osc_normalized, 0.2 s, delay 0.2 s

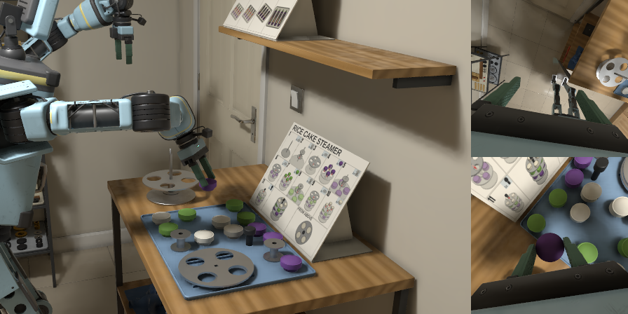R 551 -265 108, 34 -37 -87, -73 -69 1, 53. L 481 309 404, 0 0 -100, 0 -100 0, 110. Base. Camera -163 -1718 725, 46 83 -32, 88 -48 2

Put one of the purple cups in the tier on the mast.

[0.044, 0.278, 0.117, -0.006, -0.011, 0.014, 0.10, 0.000, 0.000, 0.000, 0.000, 0.000, 0.000, -1.00, 0.000, 0.000, 0.000]
